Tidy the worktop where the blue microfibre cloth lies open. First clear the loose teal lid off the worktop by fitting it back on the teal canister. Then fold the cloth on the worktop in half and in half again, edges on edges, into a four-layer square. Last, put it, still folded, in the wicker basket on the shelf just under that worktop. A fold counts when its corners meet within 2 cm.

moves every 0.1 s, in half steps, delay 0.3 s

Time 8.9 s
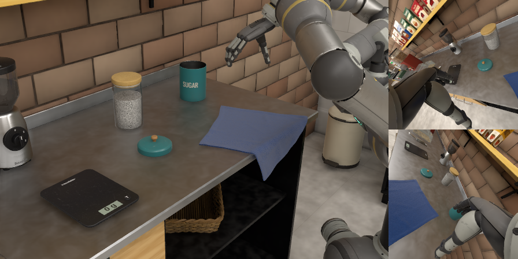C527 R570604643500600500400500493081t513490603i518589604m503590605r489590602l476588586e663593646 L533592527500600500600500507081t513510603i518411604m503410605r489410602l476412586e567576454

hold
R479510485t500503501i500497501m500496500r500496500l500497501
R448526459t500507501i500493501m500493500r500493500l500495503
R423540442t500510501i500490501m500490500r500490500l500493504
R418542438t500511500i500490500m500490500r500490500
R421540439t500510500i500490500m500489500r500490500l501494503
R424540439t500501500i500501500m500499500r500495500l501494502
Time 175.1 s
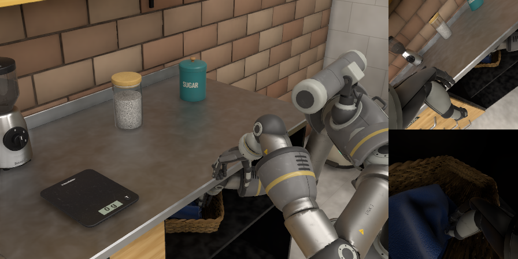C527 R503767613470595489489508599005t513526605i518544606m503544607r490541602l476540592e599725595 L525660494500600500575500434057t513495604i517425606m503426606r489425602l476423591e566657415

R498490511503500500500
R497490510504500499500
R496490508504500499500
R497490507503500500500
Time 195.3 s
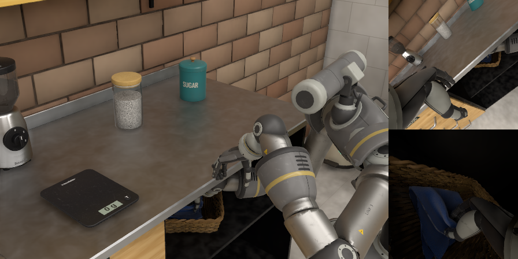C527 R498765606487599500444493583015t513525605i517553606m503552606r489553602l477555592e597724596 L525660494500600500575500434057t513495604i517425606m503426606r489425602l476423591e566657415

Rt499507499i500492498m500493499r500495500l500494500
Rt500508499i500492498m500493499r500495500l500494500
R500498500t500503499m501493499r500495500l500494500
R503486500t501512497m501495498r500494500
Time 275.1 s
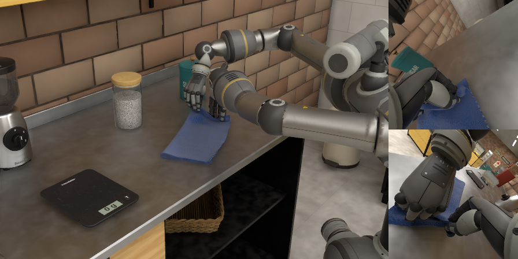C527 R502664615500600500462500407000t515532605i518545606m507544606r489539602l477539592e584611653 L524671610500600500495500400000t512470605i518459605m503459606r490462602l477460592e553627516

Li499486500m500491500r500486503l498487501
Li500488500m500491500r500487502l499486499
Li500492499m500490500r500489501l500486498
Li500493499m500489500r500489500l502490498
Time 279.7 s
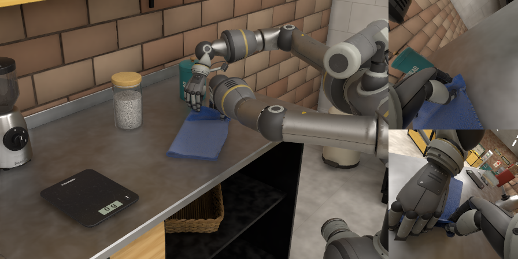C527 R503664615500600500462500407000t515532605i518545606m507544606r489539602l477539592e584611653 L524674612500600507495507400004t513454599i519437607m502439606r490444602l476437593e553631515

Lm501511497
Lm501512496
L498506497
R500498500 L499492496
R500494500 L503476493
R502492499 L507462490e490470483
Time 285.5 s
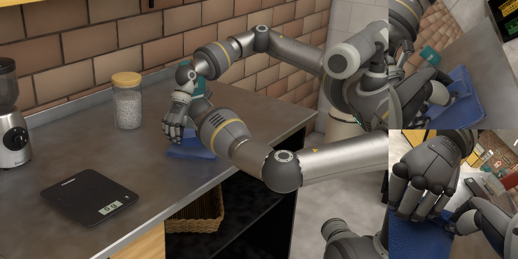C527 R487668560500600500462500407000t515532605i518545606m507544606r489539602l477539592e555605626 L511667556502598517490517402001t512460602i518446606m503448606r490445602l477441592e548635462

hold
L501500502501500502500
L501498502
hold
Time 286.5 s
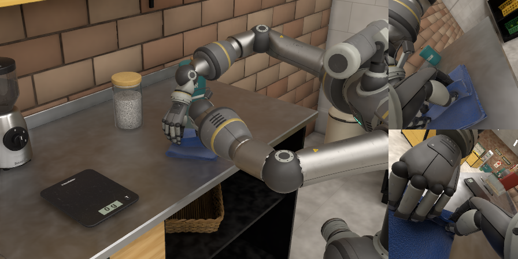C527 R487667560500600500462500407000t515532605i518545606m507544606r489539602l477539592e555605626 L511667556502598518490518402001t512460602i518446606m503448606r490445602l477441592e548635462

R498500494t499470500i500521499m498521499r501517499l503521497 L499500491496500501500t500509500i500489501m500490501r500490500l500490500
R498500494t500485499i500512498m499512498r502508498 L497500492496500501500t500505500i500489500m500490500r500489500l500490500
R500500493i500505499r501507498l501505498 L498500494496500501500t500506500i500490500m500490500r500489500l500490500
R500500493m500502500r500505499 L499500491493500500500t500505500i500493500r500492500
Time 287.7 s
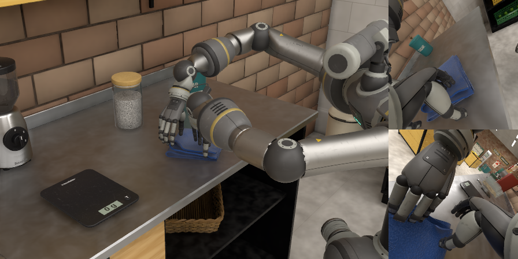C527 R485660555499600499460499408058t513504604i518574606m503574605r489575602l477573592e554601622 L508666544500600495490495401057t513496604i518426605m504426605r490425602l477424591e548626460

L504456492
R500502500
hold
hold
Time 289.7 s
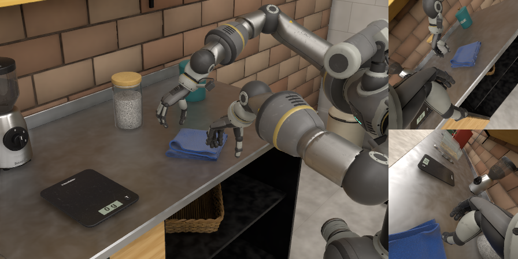C527 R483652559500600500406499466037t513515604i518564605m503564605r490565602l477567592e559587621 L521642501500600500564500423057t513496604i518426605m504426605r490425602l477424591e578611417

R501524502500536497500e483522490
R500520500500536500500e483524490
R503516500500536500500e483526490
R501516502500534500500e484526492
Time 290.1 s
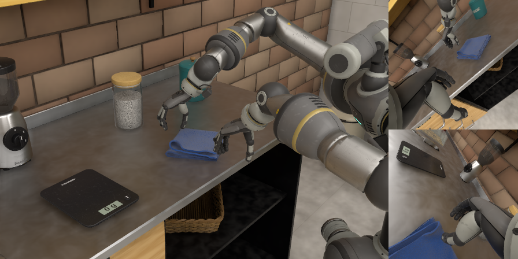C527 R484655559500600500400500492038t513514604i518564605m503565605r490565602l477567592e557590619 L525641494500600500576500435057t513496604i518426605m504426605r490425602l477424591e584610413

R500512500500520500500
R500506500
R500498500500500500500
hold
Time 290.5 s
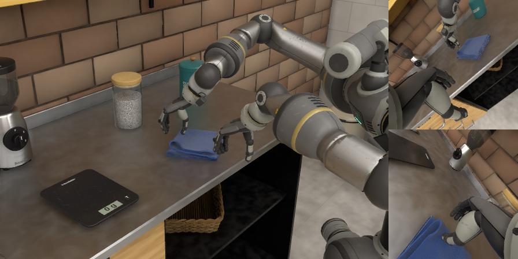C527 R484659559500600500402500518038t513514604i518564605m503565605r490565602l477567592e553595617 L525641494500600500576500435057t513496604i518426605m504426605r490425602l477424591e584610413

hold
hold
R500502500 L499500498
R500502500 L499500498
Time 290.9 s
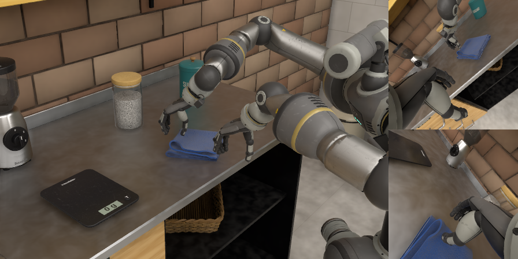C527 R484659559500600500402500521038t513514604i518564605m503565605r490565602l477567592e553596617 L525641494500600500576500435057t513496604i518426605m504426605r490425602l477424591e584610413

hold
hold
hold
hold
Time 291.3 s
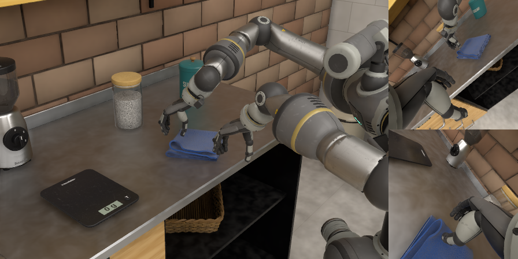C527 R484660559500600500402500521038t513514604i518564605m503565605r490565602l477567592e553596617 L525641494500600500576500435057t513496604i518426605m504426605r490425602l477424591e584610413

R500516497e494518502
R500532497e489538505
R499542498e489548508
R499536498e492542506 L500500500
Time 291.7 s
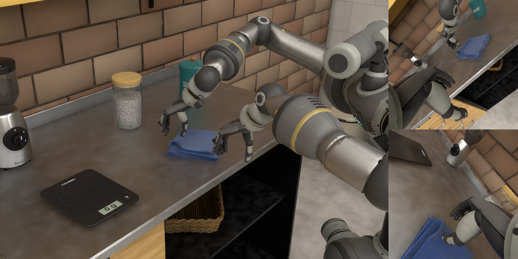C527 R484660559500600500402500520038t513514604i518564605m503565605r490565602l477567592e553596617 L525641494500600500576500435057t513496604i518426605m504426605r490425602l477424591e584610413

R500520500e495526504
R500506500
hold
hold
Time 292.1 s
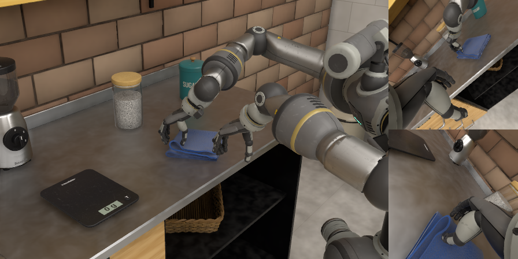C527 R484668558500600500402500520038t513514604i518564605m503565605r490565602l477567592e551605618 L525641494500600500576500435057t513496604i518426605m504426605r490425602l477424591e584610413

hold
hold
R500500500
R500498500
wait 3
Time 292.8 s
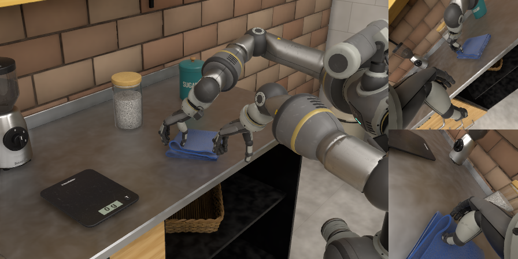C527 R484668559500600500402500520038t513514604i518564605m503565605r490565602l477567592e550606618 L525641494500600500576500435057t513496604i518426605m504426605r490425602l477424591e584610413

R501504502t500502500i500499500m500499500r500498500l500498500
R503506500t500505500i500495500m500495500r500495500l500495500
Rr500495500l500495500
R502502499t500504500i500495500m500495500r500495500l500495500
R503502498t500503500i500495500m500495500r500495500l500495500
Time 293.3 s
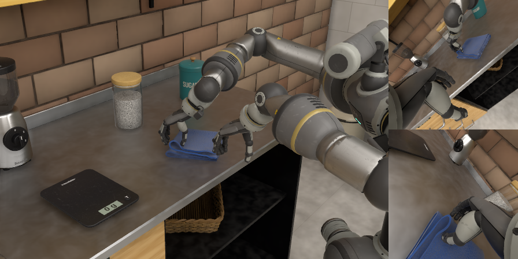C527 R484668559500600500402500521038t513514604i518564605m503564605r490564602l477566592e550606619 L525641494500600500576500435057t513496604i518426605m504426605r490425602l477424591e584610413

Rt500503500i500495500m500495500r500495500l500495500
R503500500t500503500i500495500m500495500r500495500l500495500
R503500500t500504500i500495500m500495500r500495500l500495500
R503500500t500504500i500495500m500495500r500495500l500495500
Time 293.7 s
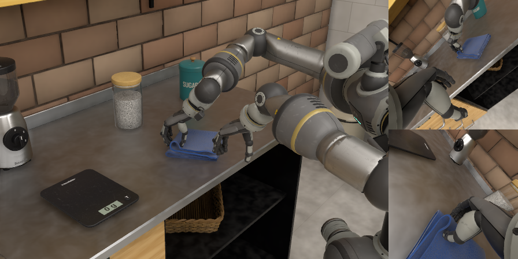C527 R484669558500600500402500521026t513519604i518558605m503558605r490558602l477560592e550606619 L525641494500600500576500435057t513496604i518426605m504426605r490425602l477424591e584610413

Rt500504500i500495500m500495500r500495500l500495500
R502500499t500504500i500495500m500495500r500495500l500495500
R503502498t500504500i500495500m500495500r500495500l500495500
Rt500505500i500495500m500495500r500495500l500495500
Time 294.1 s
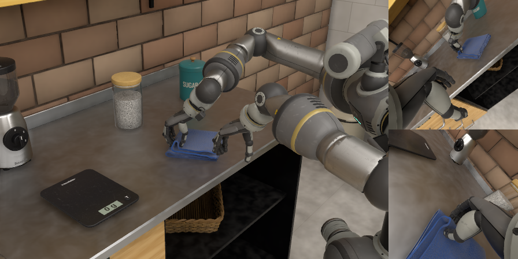C527 R485669558500600500402500521016t513523604i518552605m503552605r490551602l476553592e551606619 L525641494500600500576500435057t513496604i518426605m504426605r490425602l477424591e584610413

R503502500t500505500i500494500m500495500r500494500l501494500
R503500500t500506500i500494499m500495500r500494500l501494500
R502498499t500507500i500493499m500494500r500495500l501495500
R502488496t500505499i500497499m500498499
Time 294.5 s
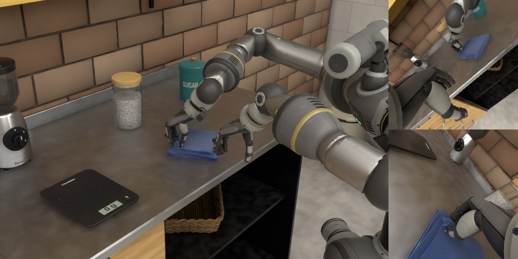C527 R485669558500600500402500520006t513527605i518546606m503546605r489545602l476547592e551606619 L525641494500600500576500435057t513496604i518426605m504426605r490425602l477424591e584610413

R501476492t501520493i499489496m501494497
R502470489t503534485i497482492m501490495
R500472490t505541478i496478489m501488494
R497490490i496479489
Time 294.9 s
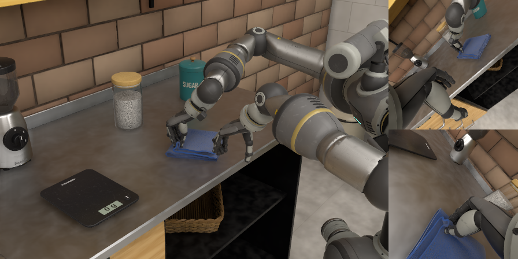C527 R486668558500600500402500521004t513526606i518543606m503542606r489539603l477540592e551605619 L525641494500600500576500435057t513496604i518426605m504426605r490425602l477424591e584610413

R496508488
R496522488
R496524491
R496516495m500488493
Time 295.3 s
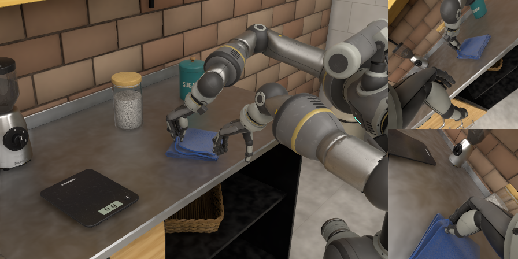C527 R486663556500600500402500521000t513529606i519542605m504541606r489539603l477540592e551603617 L525641494500600500576500435057t513496604i518426605m504426605r490425602l477424591e584610413

hold
hold
hold
R498500501t504535482i497482491m500492495r499503500l498503501
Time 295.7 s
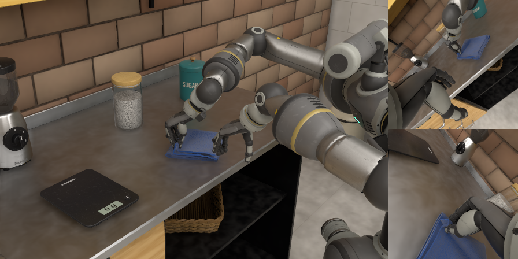C527 R485668554500600500402500521000t513529606i518542606m504541606r489539603l477540592e549604615 L525641494500600500576500435057t513496604i518426605m504426605r490425602l477424591e584610413

R494500502t501513495i499501499m499509500r498515502l496512503
R494500502t500485499i500523501m499527501r499528502l499527501
R493502500t500474499i500527500m500529500r501528500l502527499
R493502500t500471500i499523499m500520499r501520498l502519497
R494500502t500484499i499514498m500511498r501510498l502510498
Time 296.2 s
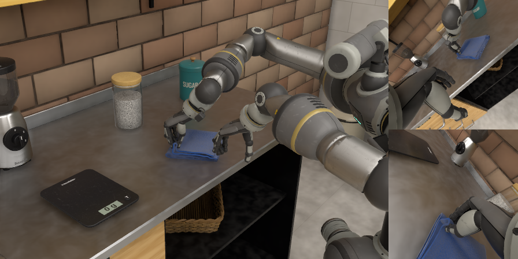C527 R484667554500600500402500521003t513531605i518546606m503547606r488548604l474549595e549604615 L525641494500600500576500435057t513496604i518426605m504426605r490425602l477424591e584610413

R496500501t500495500i499506499m500505499r501505499l501506498
R494500502l500506498
R494502502t500501500
R494502502l499505499
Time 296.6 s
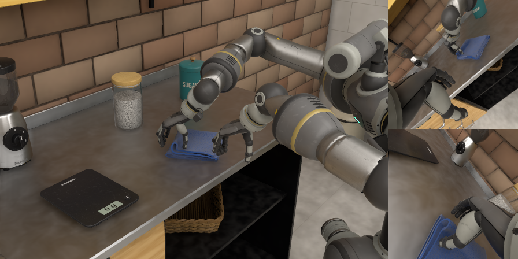C527 R483668554500600500402500520057t513503604i518573605m503573605r489573603l477571593e549605615 L525641494500600500576500435057t513496604i518426605m504426605r490425602l477424591e584610413

R494500499
R494496499
R496482501e501498502
R498464504499502498500e504492505
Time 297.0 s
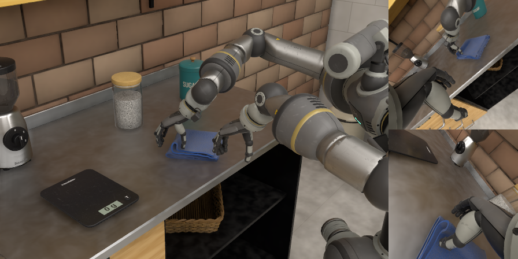C527 R482668555500600500402500521058t513504604i517575605m503575605r490575602l477575592e548605614 L525641494500600500576500435057t513496604i518426605m504426605r490425602l477424591e584610413

R503462515499502491500
R507472527497502482500
R510488542494504475500
R510496547493506470500
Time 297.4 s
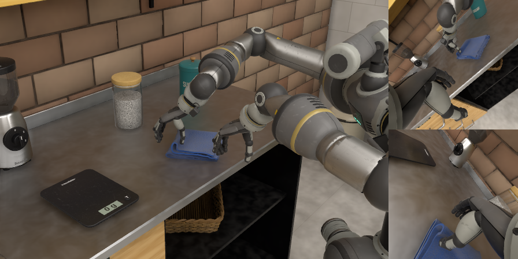C527 R481663555501600499402501521058t513504604i517575605m503575605r490575602l477576591e549604615 L525641494500600500576500435057t513496604i518426605m504426605r490425602l477424591e584610413

R508500531496504481500
hold
hold
R500498500500500500500
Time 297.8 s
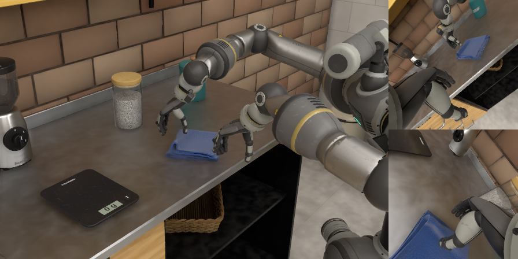C527 R484660563519598495405520524058t513504604i517575605m503575605r490575602l477576591e551603618 L525641494500600500576500435057t513496604i518426605m504426605r490425602l477424591e584610413

R500504500
R500524500
R499546498501498502500
R499556498
R500554500500498503500
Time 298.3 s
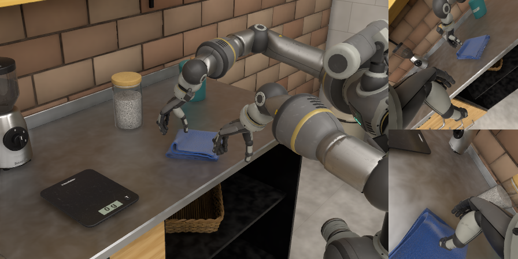C527 R484661564520598495405521524058t513504604i517575605m503575605r490575602l477576591e551603619 L525641494500600500576500435057t513496604i518426605m504426605r490425602l477424591e584610413

R502532499
R502512499500498500500
hold
R500502500i501500500
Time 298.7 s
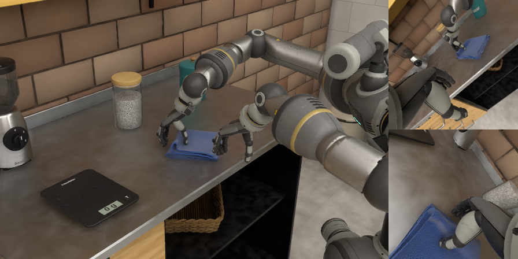C527 R484672564519598495404519523058t513504604i517575605m503575605r490575602l477576591e550607619 L525641494500600500576500435057t513496604i518426605m504426605r490425602l477424591e584610413

Rt500503500i501498500m500498500r500499500l500497501
R503504500t500506500i501495500m500495500r500496500l500494501
R506506498i500495500
R507508500t500506500i500494500m500495500r500495500l500496500
R507508500t500505500i500495500m500495500r500495500l500497499
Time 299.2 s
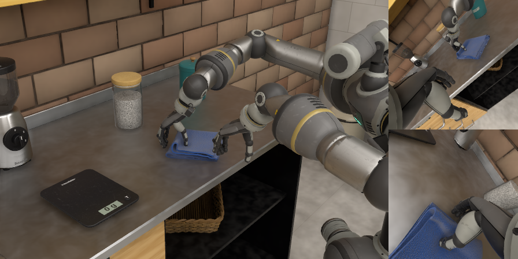C527 R484672563519598496404519522057t513505604i518574605m503574605r490574602l477576591e550608619 L525641494500600500576500435057t513496604i518426605m504426605r490425602l477424591e584610413

R507508500t500505500i500494500m500495500r500495500l500497499
R507508500i500494500m500495500r500495500l500496500
R509508499t500504500m500495500r500495500l500494500
R510506500t500504500i500495500m500495500r500495500l500494500e502508506
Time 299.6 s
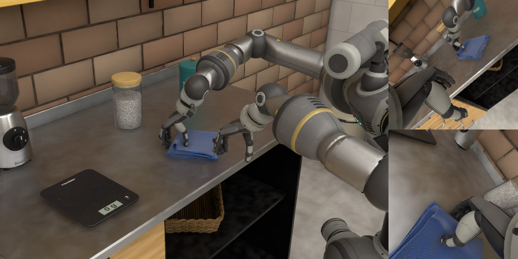C527 R485672563518598496404519522047t512510604i518570605m503568605r490569602l477569592e550608619 L525641494500600500576500435057t513496604i518426605m504426605r490425602l477424591e584610413

R510506500t500504500i500495500m500495500r500494500l500495500
R508506501t500504500i500496500m500495500r500494500l500495500
R507506500t500504500i500496500m500495500r500494500l500495500
R507506500i500496500m500495500r500494500l500495500
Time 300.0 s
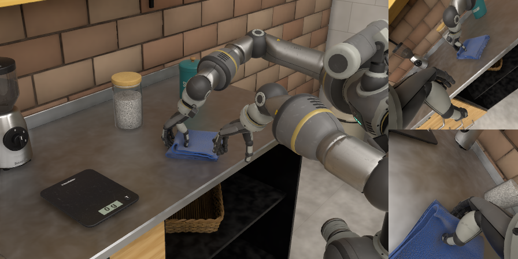C527 R486673563518598496404519522036t512514604i518565605m503562605r490562603l477562592e551608620 L525641494500600500576500435057t513496604i518426605m504426605r490425602l477424591e584610413

R509504499t500503500i500496500m500495500r500494500l500495500
R509504499t500503500i500496500m500495500r500494499l500495500
R507504500t500502501i500496500m500495500r500494499l500495500
R507504500t500503501i500496500m500494500r500494500l500495500
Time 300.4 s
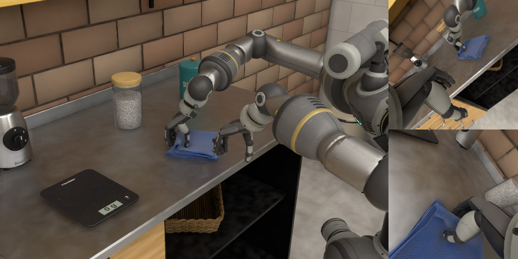C527 R488673563519598496404519522026t513519604i518560605m503555605r490555603l476556592e551608621 L525641494500600500576500435057t513496604i518426605m504426605r490425602l477424591e584610413

R510506500t500503500i500496500m500494499r500495500l501495500
R510506500t500505500i500496500m500494499r500495500l501495500
R507506500t500506500i500495500m500494499r500494499l500495500
Ri500495500m500494500r500494499l500495500
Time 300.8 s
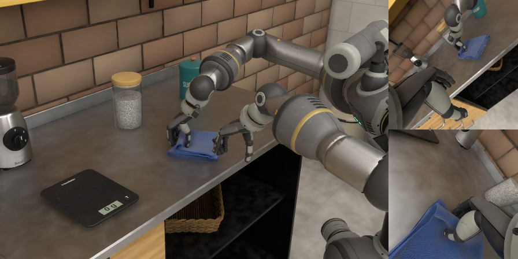C527 R489673562519598496404519522018t512522604i518555605m503550606r490548602l476550592e551608621 L525641494500600500576500435057t513496604i518426605m504426605r490425602l477424591e584610413

R504508499t500502500i500495500m500494500r500494500l500495500
R504504499i500494500m500497499r500496500
R506488501i500494500m500499499
R507468500i500493500
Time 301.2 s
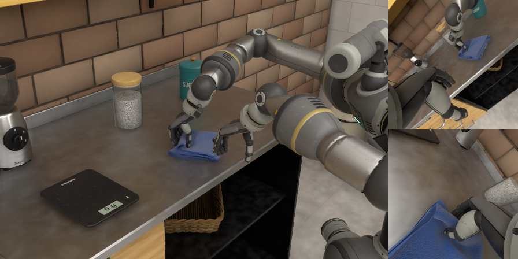C527 R490672562519598496404519522012t512523605i518551606m503546606r489542602l476543592e552607621 L525641494500600500576500435057t513496604i518426605m504426605r490425602l477424591e584610413

R509452499i500492498
R507450500t500507499m501498499
R503470500t502522495i499492497m501494498
R500490500t504535487i498487494m501491496
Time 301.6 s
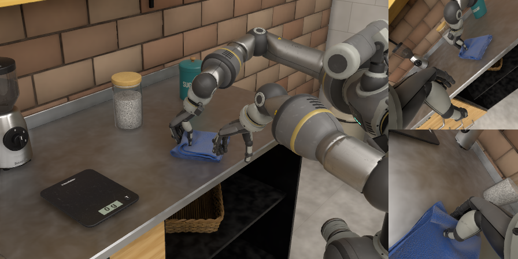C527 R491670562519598496404520522012t513521606i518546607m503545606r489539603l477540592e552606622 L525642494500600500576500435057t513496604i518426605m504426605r490425602l477424591e584611413

Rt505543479i497481490m501488494
hold
hold
Rt505540479i497479489m503489494
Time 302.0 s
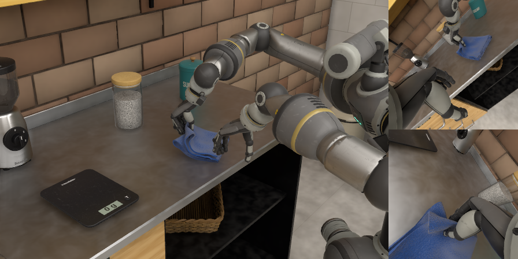C527 R492663562519598496404519522007t513523606i518542605m504543606r489539603l477540592e554602622 L525641494500600500576500435057t513496604i518426605m504426605r490425602l477424591e584610413

hold
R503496500501500502500m503488494
R516472498501500509500
R529444496503498518500e521476519
R537428500505498521500e528472524
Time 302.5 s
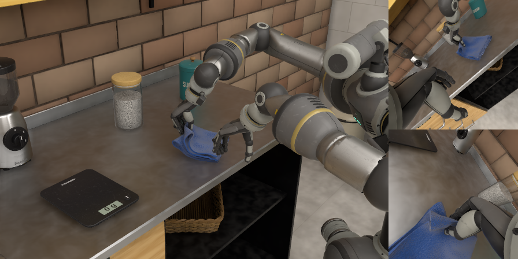C527 R492663562519598496404519522005t513525605i518542606m502542605r489539603l477540592e554602622 L525641494500600500576500435057t513496604i518426605m504426605r490425602l477424591e584610413

R539426506505496521500t505540479
R538426519504492522500
R539422533503486525500
R540420542504484526500
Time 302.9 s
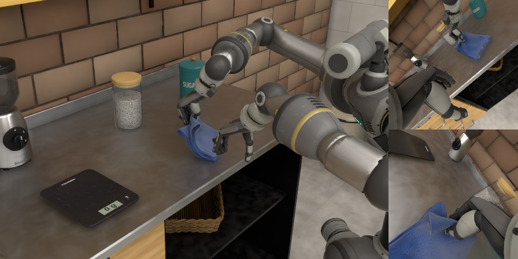C527 R497653562508600498403508521005t513525605i518543606m503543606r489539603l477540592e557598626 L525641494500600500576500435057t513496604i518426605m504426605r490425602l477424591e584610413

R538426542504486526500e560500555
R523456525503492515500
R507486510501496504500
hold
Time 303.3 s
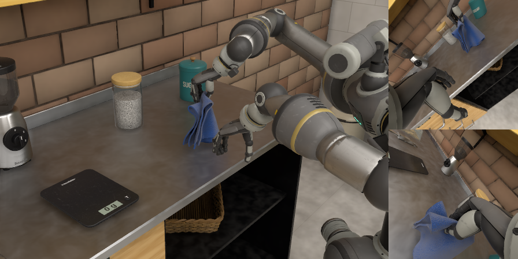C527 R505636568490599501401490513004t514526605i518544606m503543607r489539603l477540592e569593636 L525641494500600500576500435057t513496604i518426605m504426605r490425602l477424591e584610413

hold
hold
hold
hold
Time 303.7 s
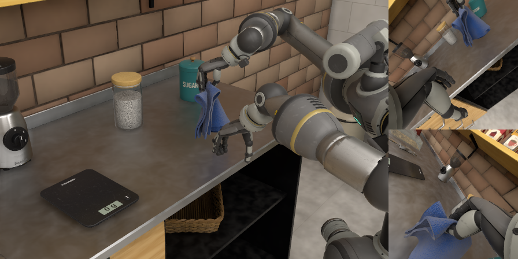C527 R507630571483598501402483509004t514527605i518544606m503543607r489539603l477540592e574594641 L525642494500600500576500435057t513496604i518426605m504426605r490425602l477424591e584610413

hold
hold
hold
hold
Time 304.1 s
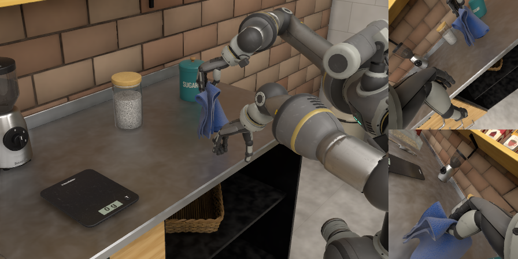C527 R507630571483598501402483509004t514527605i518544606m503543607r489539603l477540592e574594641 L525641494500600500576500435057t513496604i518426605m504426605r490425602l477424591e584610413

hold
hold
hold
hold
